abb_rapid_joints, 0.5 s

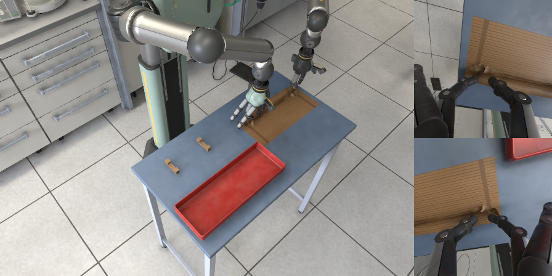R joints 105 -4 -119 100 -58 10 -70, 430 64 75, 0 0 -100, -13 -99 0, 17, tips 0 -19 145, 23 102 129, 0 17 146, -23 102 129. L joints 101 64 -116 120 -74 -4 -117, 427 330 76, 0 0 -100, 15 -99 0, 18, tips 0 19 145, 23 -102 130, 0 -17 146, -23 -102 129. Torso joints 785. Base. Camera 987 -681 1112, -46 40 -80, 65 76 0
T_ROB_R: MoveAbsJ [105.4,-3.7,-119.1,99.6,-57.8,10.3,-70.3], vmax, fine, tool0;
T_ROB_R: g_MoveTo 17.5;
T_ROB_R: Set_thumb [0.0,-18.6,144.9];
T_ROB_R: Set_index [23.0,102.5,129.3];
T_ROB_R: Set_middle [0.0,16.6,146.3];
T_ROB_R: Set_ring [-23.0,102.4,129.1];
T_ROB_L: MoveAbsJ [100.5,63.6,-115.6,119.7,-73.6,-4.3,-117.1], vmax, fine, tool0;
T_ROB_L: g_MoveTo 17.9;
T_ROB_L: Set_thumb [0.0,18.6,144.6];
T_ROB_L: Set_index [23.0,-102.1,129.5];
T_ROB_L: Set_middle [0.0,-17.0,146.4];
T_ROB_L: Set_ring [-23.0,-102.4,129.3];
Set_torso [785.3];
Set_base [0.0,0.0,0.0];

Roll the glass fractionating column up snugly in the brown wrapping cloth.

T_ROB_R: g_MoveTo 18.0;
T_ROB_R: Set_thumb [0.0,-19.6,144.6];
T_ROB_R: Set_index [23.0,102.5,129.2];
T_ROB_R: Set_middle [0.0,16.7,146.4];
T_ROB_R: Set_ring [-23.0,103.2,129.4];
T_ROB_L: g_MoveTo 126.1;
T_ROB_L: Set_thumb [0.0,76.7,145.5];
T_ROB_L: Set_index [23.0,-74.0,147.0];
T_ROB_L: Set_middle [0.0,-73.4,146.9];
T_ROB_L: Set_ring [-23.0,-73.8,147.0];
